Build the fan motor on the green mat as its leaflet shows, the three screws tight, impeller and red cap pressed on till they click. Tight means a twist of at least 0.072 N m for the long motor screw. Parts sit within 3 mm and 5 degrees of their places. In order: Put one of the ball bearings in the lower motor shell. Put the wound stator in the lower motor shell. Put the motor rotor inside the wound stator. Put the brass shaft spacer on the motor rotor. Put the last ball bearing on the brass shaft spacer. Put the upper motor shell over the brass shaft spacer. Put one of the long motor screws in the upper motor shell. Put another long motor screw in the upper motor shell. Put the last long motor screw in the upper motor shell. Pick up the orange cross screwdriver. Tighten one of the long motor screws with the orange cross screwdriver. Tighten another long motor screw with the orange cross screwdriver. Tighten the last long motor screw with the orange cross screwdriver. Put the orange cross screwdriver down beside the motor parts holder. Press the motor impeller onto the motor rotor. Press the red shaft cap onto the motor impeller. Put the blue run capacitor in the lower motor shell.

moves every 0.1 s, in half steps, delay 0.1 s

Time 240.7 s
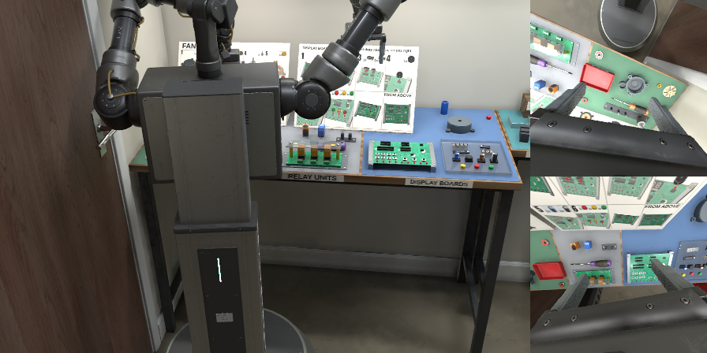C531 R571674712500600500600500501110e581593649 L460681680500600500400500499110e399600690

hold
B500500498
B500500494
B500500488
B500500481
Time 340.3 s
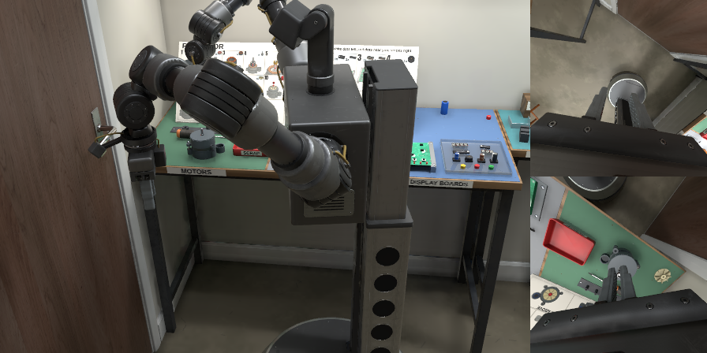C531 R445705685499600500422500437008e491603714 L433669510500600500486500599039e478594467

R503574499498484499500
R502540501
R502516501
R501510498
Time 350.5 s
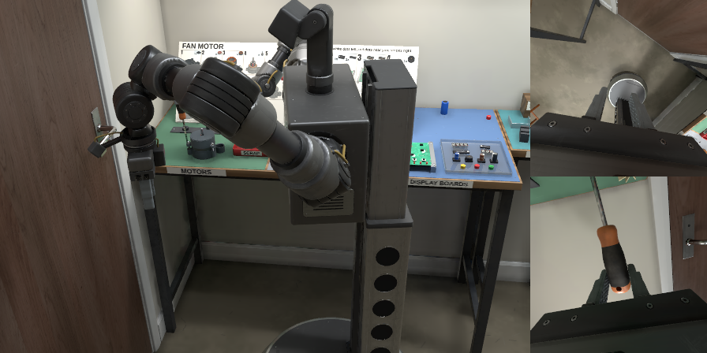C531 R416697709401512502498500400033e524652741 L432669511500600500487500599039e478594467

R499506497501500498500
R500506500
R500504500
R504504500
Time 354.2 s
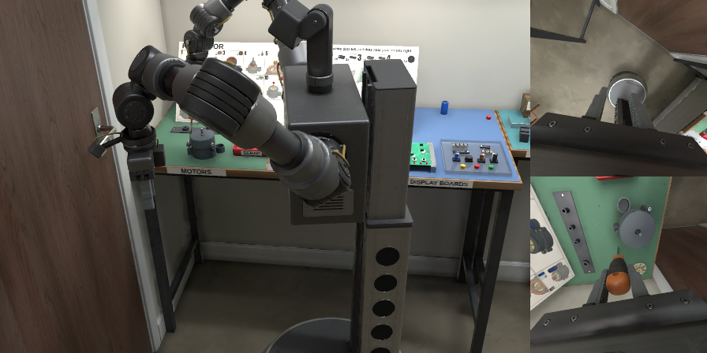C531 R430700708481598500500499400032e498598712 L432669511500600500486500599039e478594467

R513412494503416492500e531494503
R516414493503412492500e520486491
R519412493505408491500e514480485
R522412495507408493500e506480483
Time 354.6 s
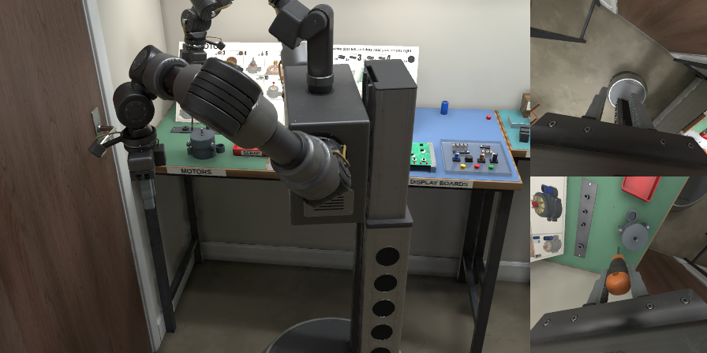C531 R432684708487599493547500412031e504597714 L433669511500600500486500599039e478594467

R525410494507408493500e501474475
R526414492506408494500e499466464
R525440490508408495500e502464459
R524478491508408498500e507472466
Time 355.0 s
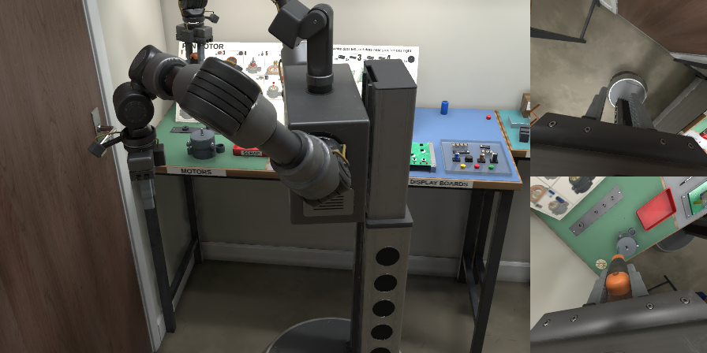C531 R437667706496600491590500456031e505592709 L432669511500600500487500599039e478594467

R519528495510406499500e500500500
R511566502509410501500e491524525
R502588504507416500500e483534534
R498586503506428501500e483530527
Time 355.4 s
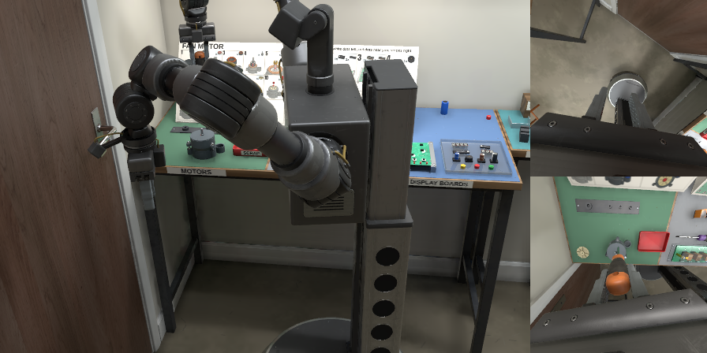C531 R441670705500600497598500517031e505591708 L433669510500600500486500599039e478594467

R498564499503454502500e487522520
R500538496
R500518496
R501512498
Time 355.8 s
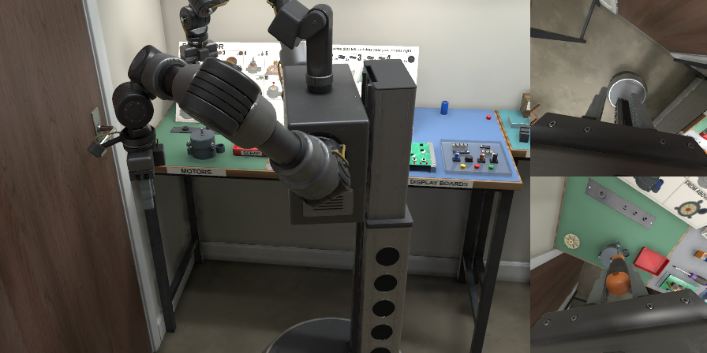C531 R440683705500600500587500550031e502596712 L432669511500600500487500599039e478594467

R500508500500500500500
hold
hold
hold
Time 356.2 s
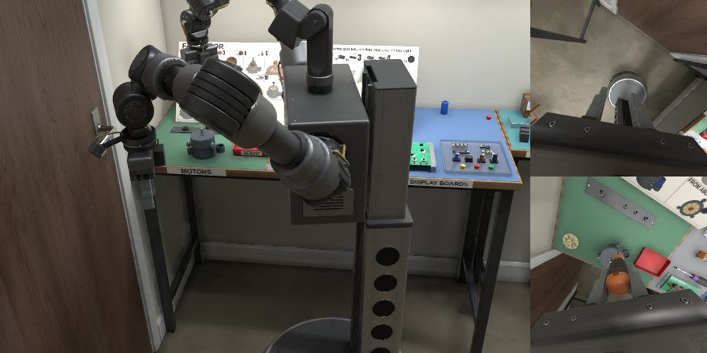C531 R440685705500600500587500550031e501597713 L432669511500600500487500599039e478594467

hold
R500500500
R502504501
R502512501
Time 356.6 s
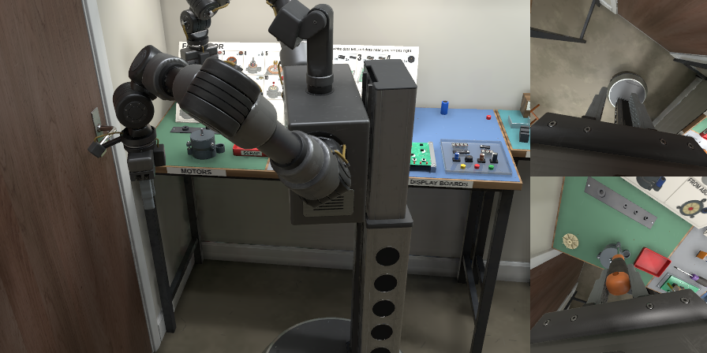C531 R440685705500600500587500550031e501597713 L432669511500600500487500599039e478594467

R503514499
R503512499
R500508500
R500510500
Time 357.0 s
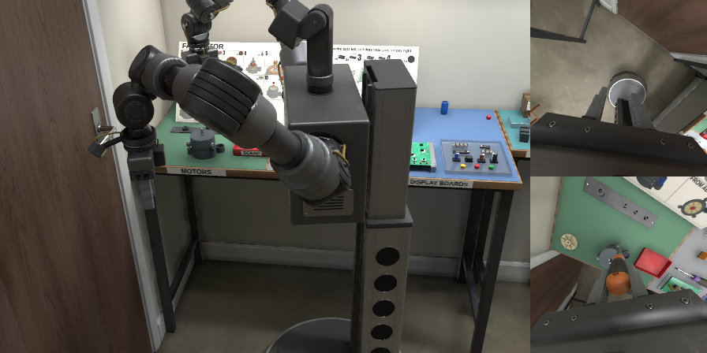C531 R441688705500600500587500550031e501598714 L432669511500600500487500599039e478594467

R500510500
hold
hold
R500504500
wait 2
R499504502500544500500
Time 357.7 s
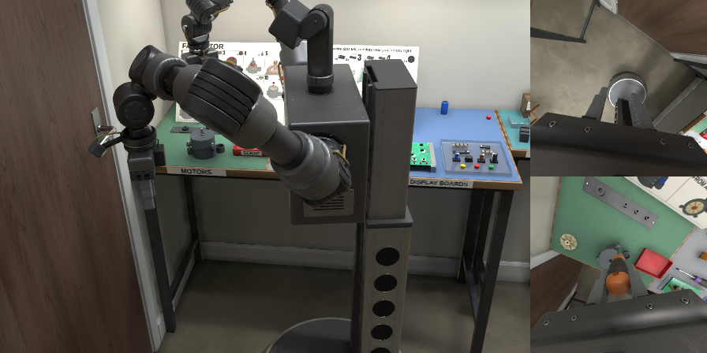C531 R441689705500600500587500550031e501599714 L433669510500600500487500599039e478594467

R499504502500588500500
R498504503500612500500
R500504504500616500500
R500504504500616500500
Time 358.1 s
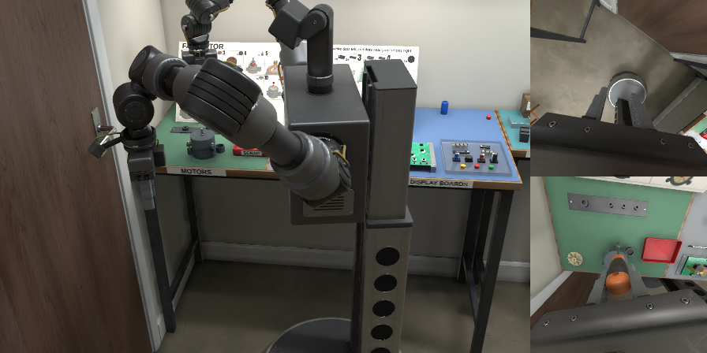C531 R440689705500600499600500505031e501600716 L432669510500600500487500599039e478594467

R500504504501616498500
R500504504501616498500
R501504503501616498500
R503504502501618498500e494516510
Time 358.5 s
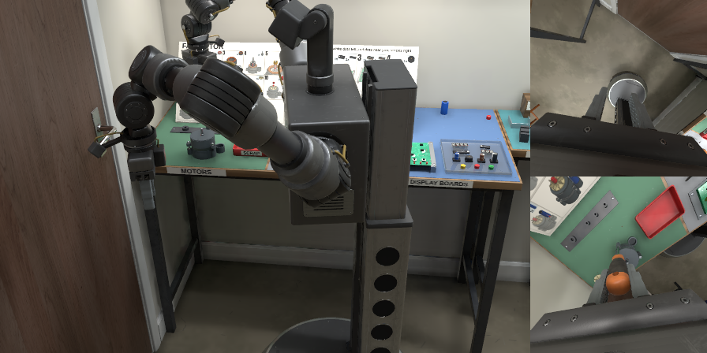C531 R440689705499600499575500434031e501602718 L432669510500600500486500599039e478594467

R503504502501618498500
R503504502499616497500
R502504501499616497500
R503504499499616497500e493492493
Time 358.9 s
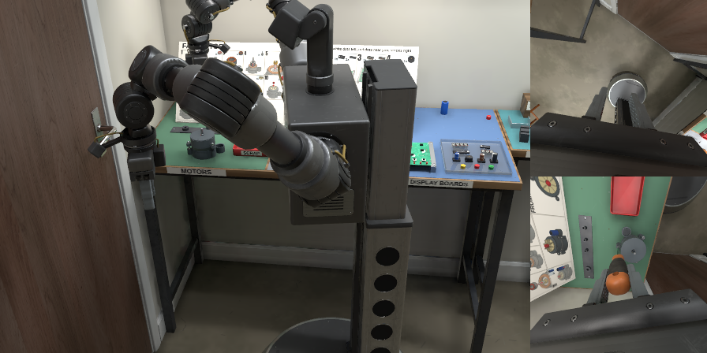C531 R440689706498600500505500400031e501605720 L432669510500600500487500599039e478594467

R503504499498616496500
R504504498498616496500
R504504498497616498500
R503504499497618498500
